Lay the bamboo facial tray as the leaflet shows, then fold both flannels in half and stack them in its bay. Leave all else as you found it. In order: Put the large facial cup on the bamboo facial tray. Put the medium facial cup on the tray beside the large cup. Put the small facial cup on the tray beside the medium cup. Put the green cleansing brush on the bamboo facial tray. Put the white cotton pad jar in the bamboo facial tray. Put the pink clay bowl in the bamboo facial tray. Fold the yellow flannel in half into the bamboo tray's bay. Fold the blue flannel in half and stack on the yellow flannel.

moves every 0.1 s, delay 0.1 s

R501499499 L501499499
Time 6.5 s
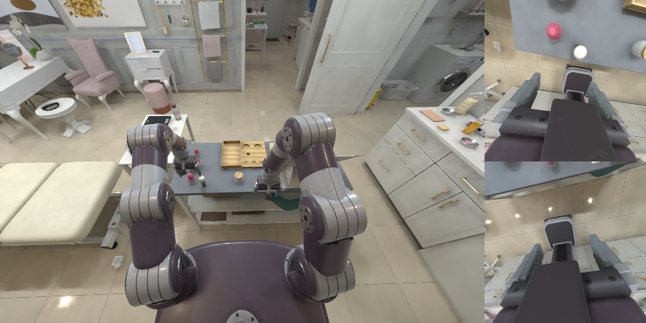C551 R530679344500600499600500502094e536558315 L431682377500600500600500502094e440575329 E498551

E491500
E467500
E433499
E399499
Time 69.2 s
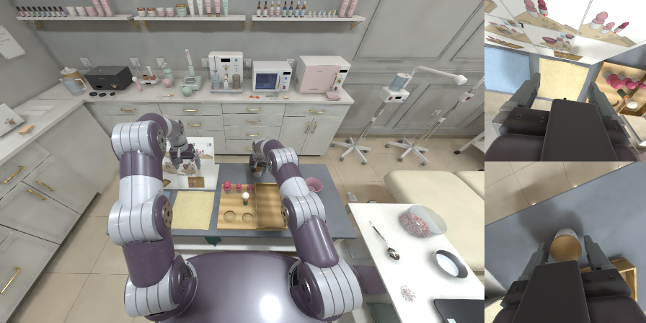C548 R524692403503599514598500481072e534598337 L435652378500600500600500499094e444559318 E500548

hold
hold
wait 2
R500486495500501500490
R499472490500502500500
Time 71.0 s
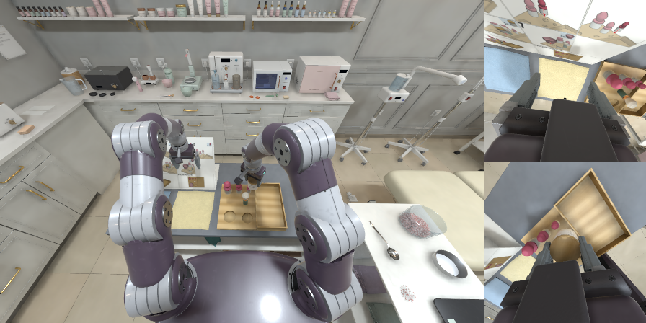C548 R514656356508599514584501446052e529549303 L435652378500600500600500499094e444560319 E500548

R490511451499511501500
R492528457499511501500e485504498
R495542469499511501500e478516513
R497549480500510501500e477525521
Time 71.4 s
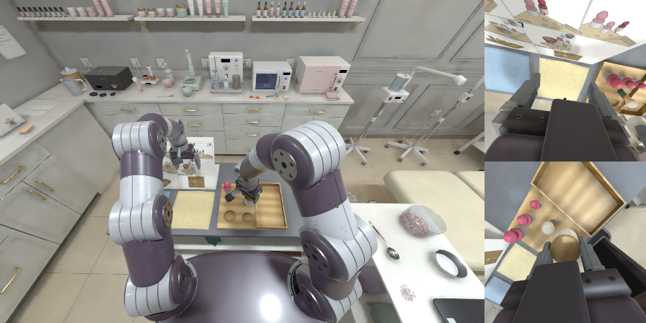C548 R510660337510599512574501433052e525546296 L435652379500600500600500499094e444560319 E500548

R498548488500509501500e478531522
R499540493500507501500e483529520
R501525495500504500500
R501512497
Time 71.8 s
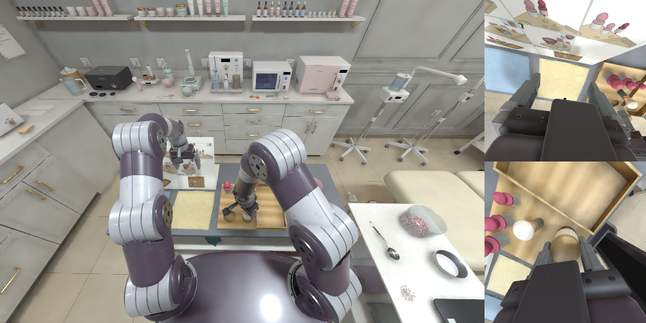C548 R509679331511599510565501424052e517557304 L435652378500600500600500499094e445560319 E500548

hold
hold
hold
hold
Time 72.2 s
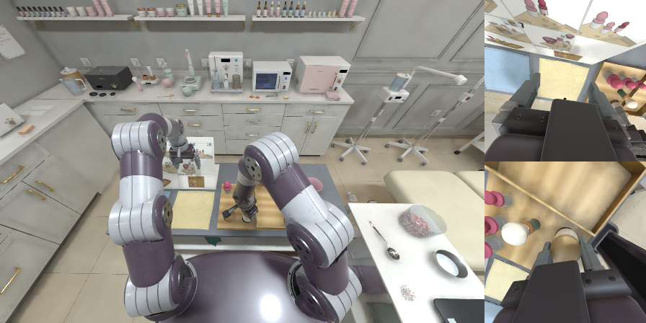C548 R508682331511599511564501423052e515559306 L435651378500600500600500499094e444559319 E500548

hold
hold
R501499499
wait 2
R500502499501500501500
R500505499
R500508499
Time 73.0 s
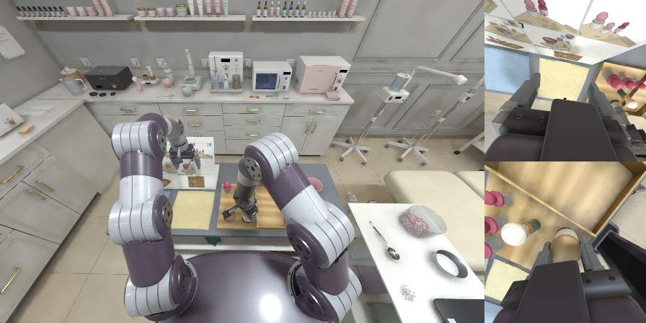C548 R508683331511599511564502423052e515560306 L435652378500600500600500499094e445559319 E500548

R500509499
R500510499
R501509499
R501506499
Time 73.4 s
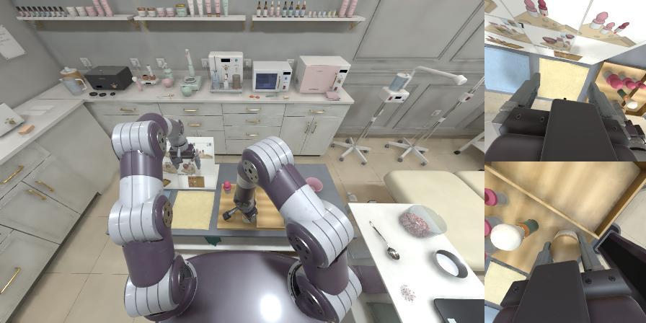C548 R508687331511599511564502423052e514563307 L435652378500600500600500499094e445559319 E500548

R501503499
hold
hold
R501500499500500501511
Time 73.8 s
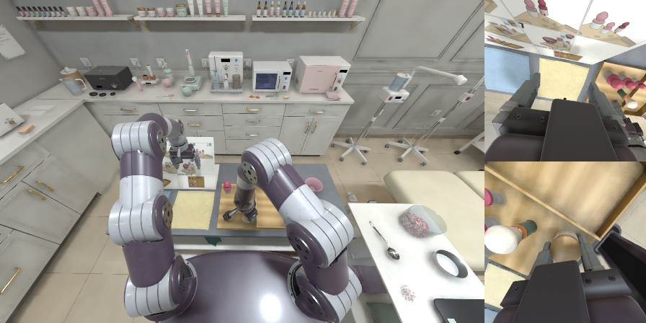C548 R508689331511599511564502423052e514565308 L435651378500600500600500499094e445559319 E500548

hold
hold
hold
R501497499
R502485499
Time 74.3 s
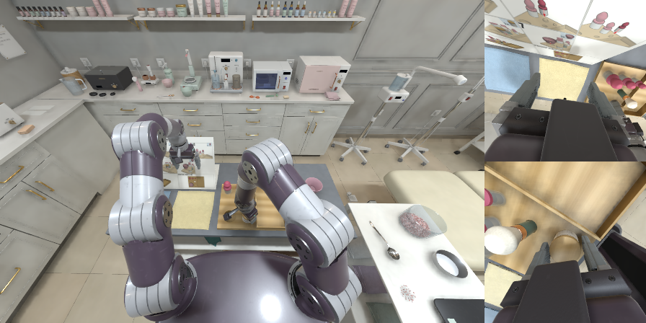C548 R508689331510599511564502423063e514565308 L435652378500600500600500499094e444560319 E500548

R506473501500498499500
R521475510498494499500
R539484520496491498497
R549493527496490498500
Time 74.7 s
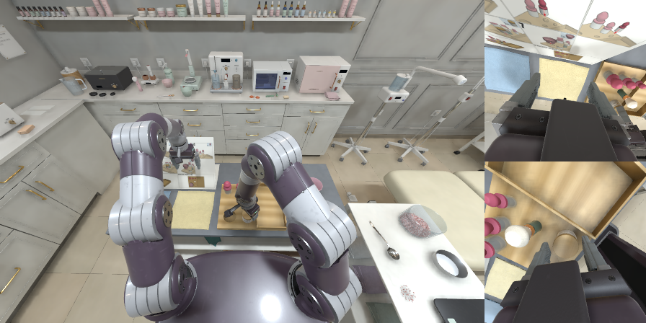C548 R510682332510599511566502425063e518558307 L435652378500600500600500499094e445559319 E500548

R552498528496489498494
R551500528497489498500
R551500528497489498494
R551500527497489497500
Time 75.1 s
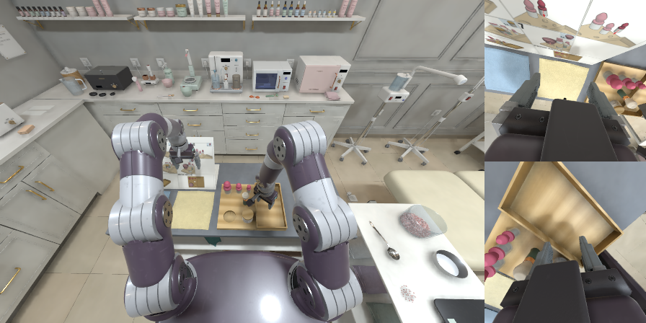C548 R531679344510599506578496437054e532558315 L435652378500600500600500499094e444559318 E500548

R551501528497489497500
R551501528496489498500
R551501528496489498500
R551501527497489497500
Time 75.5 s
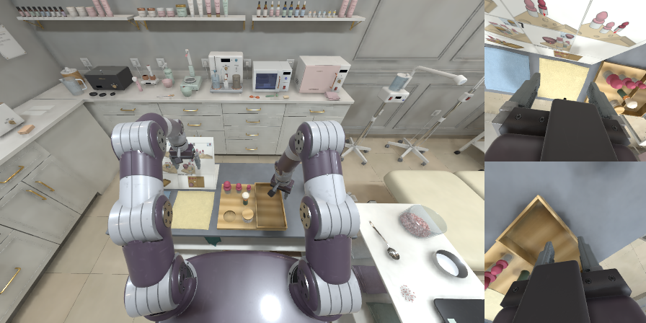C548 R552680356511599502587492451048e546561321 L435651378500600500600500499094e444559319 E500548

R551500527497489497500
R551500528497489498500
R550501527497489498500
R545501524497491498500
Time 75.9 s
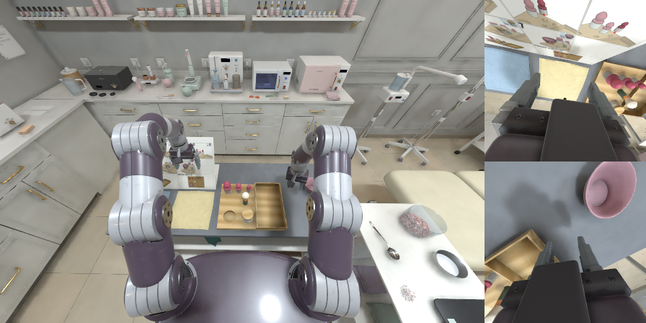C548 R572681367512599498593488466048e558568326 L435651378500600500600500499094e444559319 E500548

R538500520498493498500
R525500513499496498500
R512500505
hold
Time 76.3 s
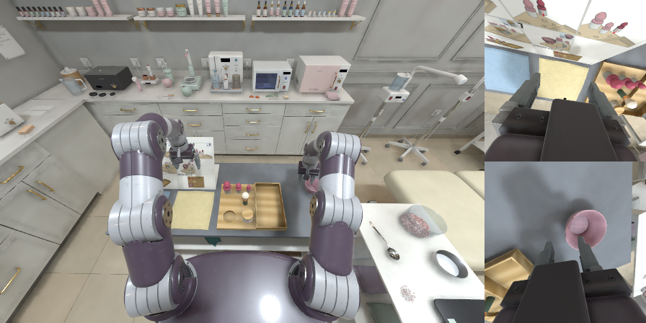C548 R587681375514599496596486476048e566576328 L435651378500600500600500499094e444559318 E500548

hold
hold
hold
hold
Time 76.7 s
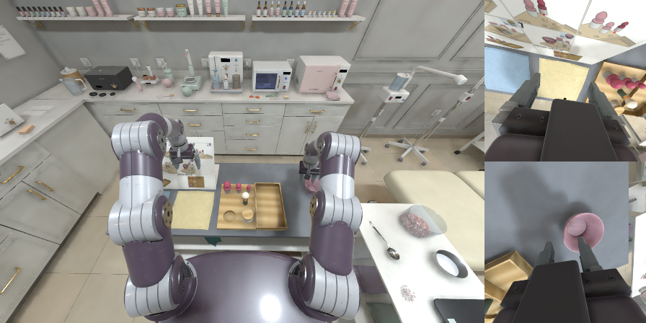C548 R588681376515599496596485476048e566577329 L435651378500600500600500499094e444559318 E500548

hold
R499499499
hold
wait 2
R500509499500500500482
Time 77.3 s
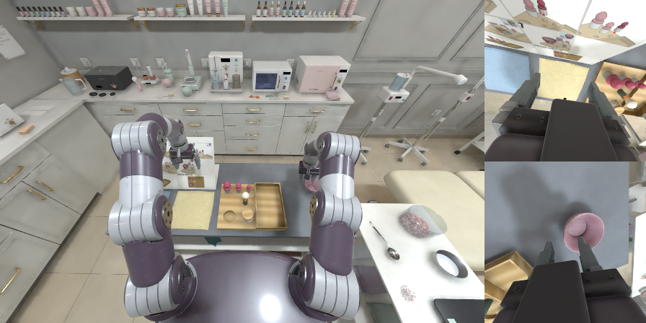C548 R588681376515599496596485476048e566577329 L435651378500600500600500499094e444559318 E500548

R500520499500500500481
R501522499
R501517499
R501508499
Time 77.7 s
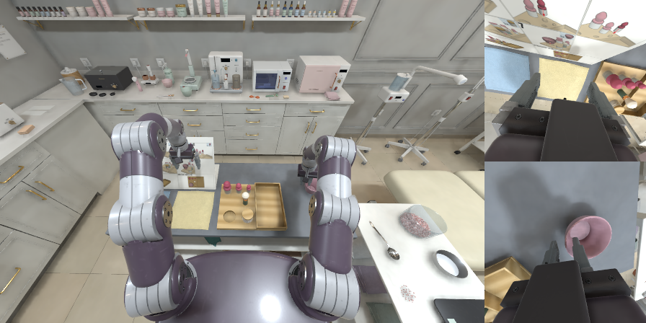C548 R588689376515599496596485476029e567581331 L435651378500600500600500499094e444559318 E500548

hold
hold
R500499499500500500471
hold
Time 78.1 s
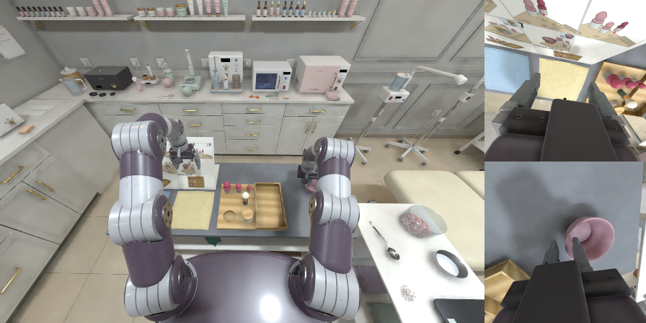C548 R589690376515599496596485476027e567583331 L435651378500600500600500499094e444559318 E500548

hold
hold
hold
hold
R495486497501499500500
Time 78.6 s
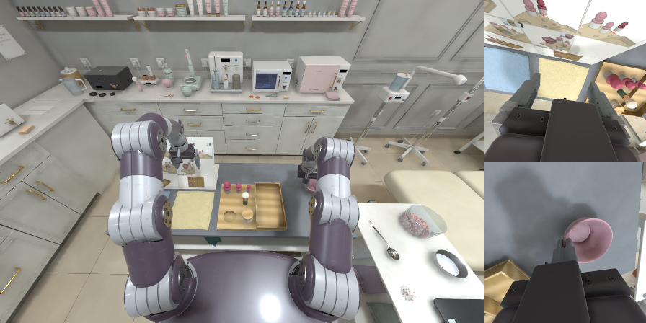C548 R589690376515599496596484476004e567583331 L435651378500600500600500499094e444559319 E500548

R488473494501497500500
R474468487500494500500
R461471480499491500500
R453476477499489500500
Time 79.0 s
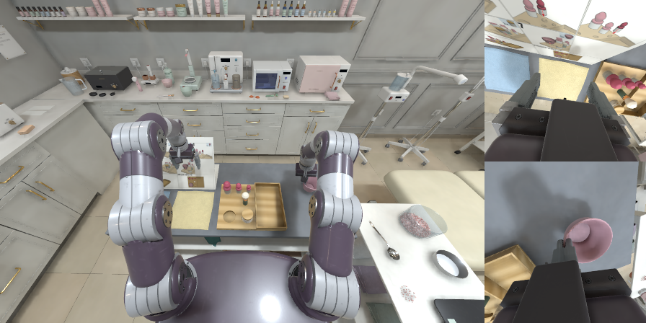C548 R583682374515599498597484480004e563574328 L435651378500600500600500499094e444559318 E500548

R450481476499489501500
R449483476499489501500
R449484475499489501500
R449484475499489501500
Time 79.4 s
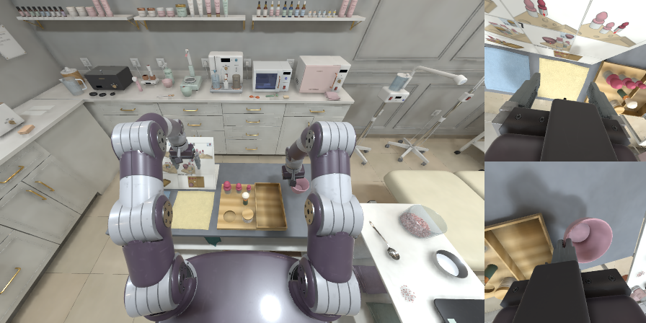C548 R561673364516599500599484498004e552562321 L435651378500600500600500499094e444559318 E500548

R449484475499489501500
R449483475499489501500
R449483475499489501500
R450484475500489501500
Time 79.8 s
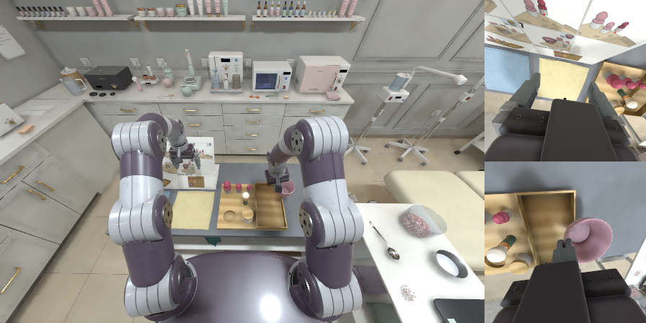C548 R543667355516599502598484511004e540554313 L435651378500600500600500499094e444559319 E500548

R450484475500489501500
R450484475499489501500
R449484475499489501500
R449485475499489501500
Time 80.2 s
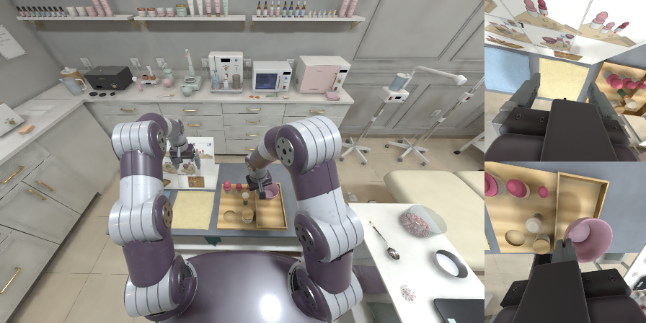C548 R519660345515599505595484528004e529548304 L435651378500600500600500499094e444559319 E500548

R449485475499488501500
R449490474499488501500
R449496475499489501500
R450509476499489501500
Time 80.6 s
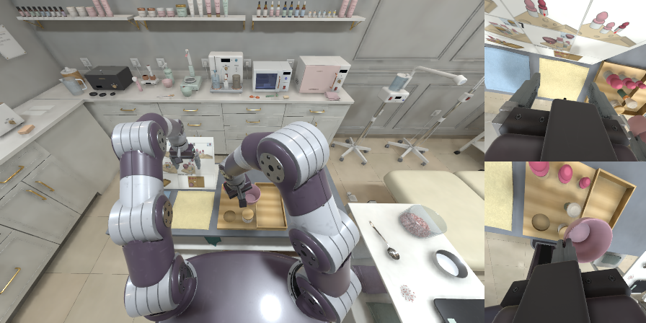C548 R498655335514599507589485544004e520546295 L435651378500600500600500499094e444560319 E500548

R454521478500489501500
R464536483500489502500
R475545487500489502500
R486548492500490501500
